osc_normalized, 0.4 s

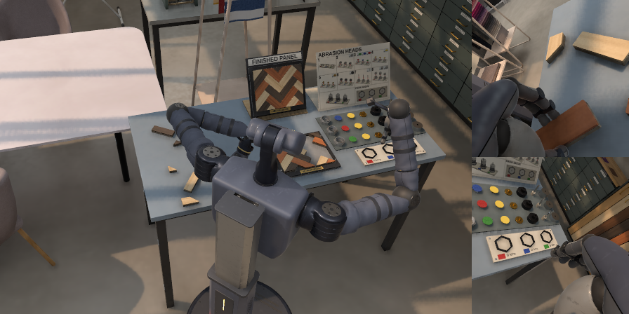R 571 -254 361, 0 0 -100, 100 0 0, 96, tips 15 -12 123, 21 106 124, 4 106 125, -13 107 122, -28 104 102. L 280 260 52, 0 0 -100, 98 -19 0, 30, tips 15 -24 124, 24 -69 125, 7 -69 125, -10 -40 59, -21 -40 53. Base. Camera -859 -386 1530, 61 34 -72, 52 -85 5

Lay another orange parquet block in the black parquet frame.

[0.000, 0.000, 0.000, 0.000, 0.000, 0.000, -1.00, 0.000, 0.000, 0.000, 0.000, 0.000, 0.000, 0.000, 0.000, 0.000, 0.000, 0.000, 0.000, 0.000, 0.000, 0.000, 0.481, -0.347, 0.065, -0.001, -0.002, 0.668, 0.68, 0.000, 0.000, 0.000, 0.000, 0.000, 0.000, 0.000, 0.000, 0.000, 0.000, -0.003, -0.008, -0.002, -0.006, -0.011, 0.000, 0.000, 0.000]
